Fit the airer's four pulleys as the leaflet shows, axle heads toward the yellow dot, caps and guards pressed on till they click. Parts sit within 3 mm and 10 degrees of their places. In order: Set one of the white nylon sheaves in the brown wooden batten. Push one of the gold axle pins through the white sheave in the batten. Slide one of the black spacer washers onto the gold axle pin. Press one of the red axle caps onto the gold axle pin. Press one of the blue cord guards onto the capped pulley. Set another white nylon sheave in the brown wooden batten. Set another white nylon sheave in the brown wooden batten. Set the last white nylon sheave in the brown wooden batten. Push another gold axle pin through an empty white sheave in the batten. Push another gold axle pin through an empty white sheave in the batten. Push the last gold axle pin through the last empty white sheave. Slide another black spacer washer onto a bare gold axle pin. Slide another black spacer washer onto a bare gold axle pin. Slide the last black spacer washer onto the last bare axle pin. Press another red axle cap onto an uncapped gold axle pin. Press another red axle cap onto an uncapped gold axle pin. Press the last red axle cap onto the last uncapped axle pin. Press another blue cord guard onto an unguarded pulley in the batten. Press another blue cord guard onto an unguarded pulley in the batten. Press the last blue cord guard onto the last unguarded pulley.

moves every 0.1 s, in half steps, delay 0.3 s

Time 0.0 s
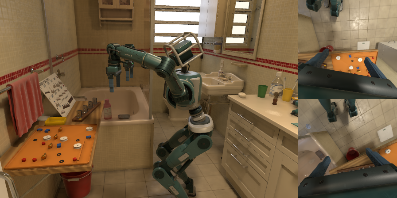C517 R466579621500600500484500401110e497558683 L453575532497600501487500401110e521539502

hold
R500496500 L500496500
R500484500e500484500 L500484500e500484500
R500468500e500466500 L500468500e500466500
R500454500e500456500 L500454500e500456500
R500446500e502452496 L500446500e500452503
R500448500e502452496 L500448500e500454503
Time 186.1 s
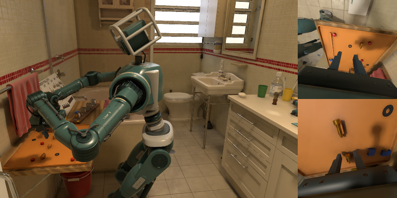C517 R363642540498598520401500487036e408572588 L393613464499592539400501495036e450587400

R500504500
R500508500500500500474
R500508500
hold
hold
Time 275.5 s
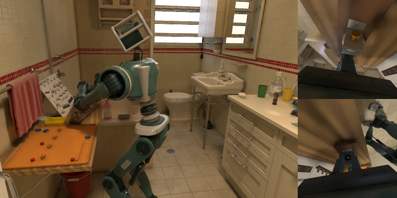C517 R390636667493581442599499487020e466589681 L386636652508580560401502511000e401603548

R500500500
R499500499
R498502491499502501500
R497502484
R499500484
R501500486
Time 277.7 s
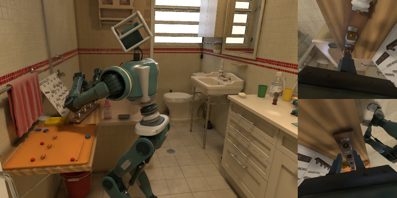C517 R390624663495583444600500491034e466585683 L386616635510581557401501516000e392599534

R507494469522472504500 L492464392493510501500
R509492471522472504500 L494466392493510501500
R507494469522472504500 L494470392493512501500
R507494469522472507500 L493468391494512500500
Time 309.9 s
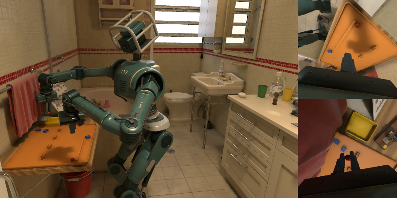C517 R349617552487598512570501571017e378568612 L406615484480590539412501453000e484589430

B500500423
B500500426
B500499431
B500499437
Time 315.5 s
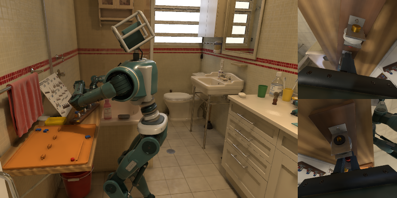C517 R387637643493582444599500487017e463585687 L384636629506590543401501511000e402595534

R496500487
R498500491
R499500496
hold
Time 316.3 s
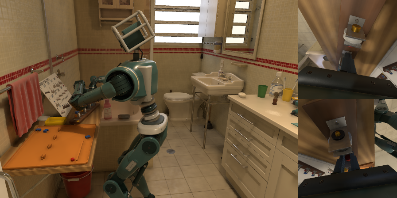C517 R386638640493582444599499487017e462585687 L384636629506590542401501511000e402595534

R496502477 L505496514
Le498494504
hold
hold
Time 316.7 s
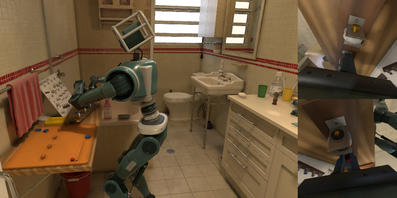C517 R386638640493583445599499486017e462585687 L383636629505591541401501511000e402595535

hold
R498500489 L507496510
R499500499 L505496506
R500500503 L504498502
R500500506 L501500499
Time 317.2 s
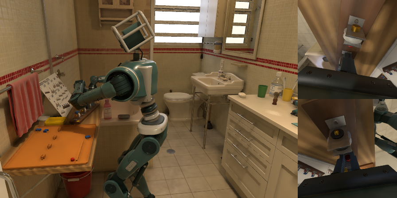C517 R386638640493583445599499486017e462585687 L383637629505591541401501511000e401594535

hold
hold
hold
R500500506500500500515 L500486494
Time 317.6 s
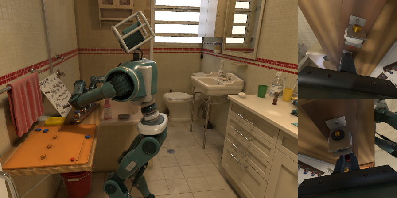C517 R386638640493582443599499487017e462586687 L384636629506590542401501511000e401595533

R501496507 L499470487
R502486511 L498444486
R502468511501500501508 L498428480500498500500
R500442506503500500500 L496440447500494500500
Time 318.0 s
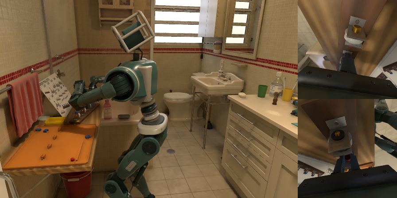C517 R386638640493582443599499487017e462586687 L384635628506590543401501511000e401595533

R496422493507496499500 L492468410500492500500
R494436476517490498500 L493486391501490499500
R495464459527484497500 L495492386499490499500
R494484452531480499500 L492494386499490499500
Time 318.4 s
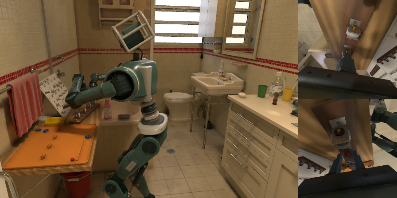C517 R387631642493582444599500487034e463583688 L383622622505590543400501509000e397591527

R491490451533480500500 L491494385499490499500e506504393
R490492450533482500500 L495494389499490499500e513502394
R490492450533482500500 L499492391500490500500e518498398
R491494451532480503500 L499492391499490499500
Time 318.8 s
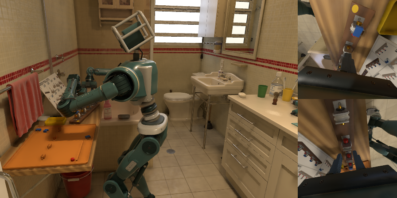C517 R386621635499591459600500497034e455579685 L382620598501590544400501502000e395595505

R493492450531480504500 L496494391499490499500
R493492450532482506500 L494494392499490499500
R493492453532482506500 L493494393500490500500
R493492453531482507500 L494496392500490500500
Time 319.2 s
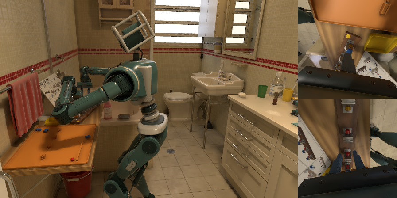C517 R384620624502598482599500511034e442576678 L381618575498590544400501494000e399594483

R494492454529482509500 L497500392499490499500
R495494464522486507500 L496500394499490499500
R496498477514492504500 L491496395500490500500
L493494396500490500500
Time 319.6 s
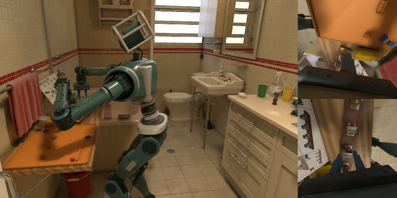C517 R382618614498600505597501525034e431573668 L380616552494590544401501486000e409592462

R500500497501498501500 L494494403500490500500
L497496428499492499500
L497496452
L497498476500498500500
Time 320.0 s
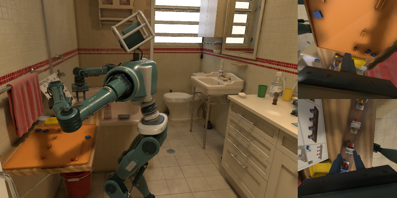C517 R381618608494598517595500532034e425571661 L378616529491590543402501479000e423584444

hold
hold
hold
B500500502
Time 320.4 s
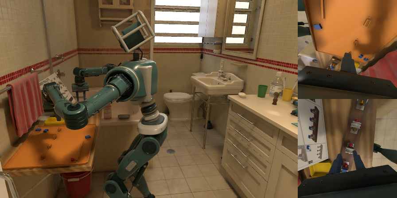C517 R381617609493598517595501532034e426571662 L378615518490590543403501475000e431578438

B500500509
B500500518
L501500499 B500500528
B500500537
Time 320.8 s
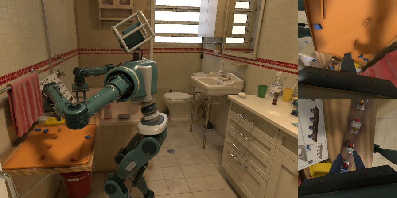C517 R381618608493598516594501533034e425571662 L378615517490590543403501474000e431578438

B500500546
B500500554
B500500561
B499500567
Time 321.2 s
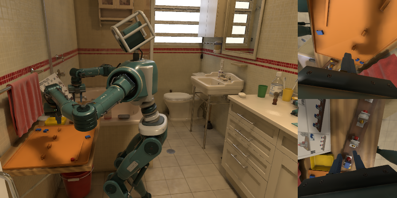C517 R377618598492598516591501541034e418571656 L382615507486590541406501466000e441577433

B499501573
B500501576
B500500580
B500500582
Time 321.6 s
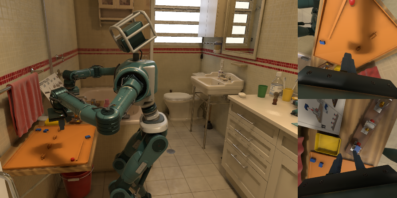C517 R372618576489598514582501558034e402571642 L394615488478590538414501449000e464577427

B500500582
B500500582
B499500580
B499500577
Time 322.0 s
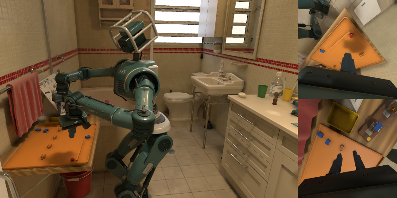C517 R371618547486598511566501575034e385571619 L414615467470590532429501430000e496577424

B500500572
B500500568
B500500562
L500500500 B500501555
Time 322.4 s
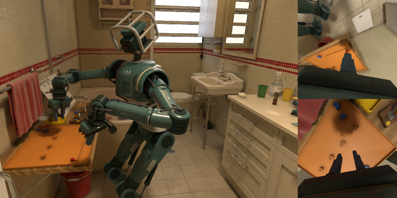C517 R378617520484598508546501589034e374571592 L438615452463590524447501415000e528577430

B500501547
B500500539
B500500530
B500500520
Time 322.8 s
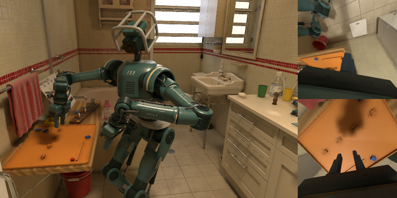C517 R386617500483598505530501595034e370571570 L458615444460590517463501407000e552577439

B500500510
hold
hold
hold
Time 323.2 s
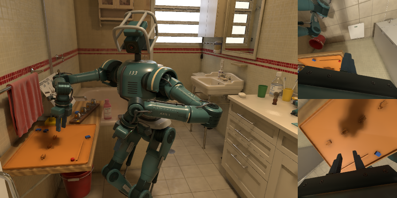C517 R391617492482598503522501598034e369571558 L467615441458590514471501404000e563577445

hold
R504502496501498504500
R510504491501494510500e508486479
R521510481503488519500e515474465
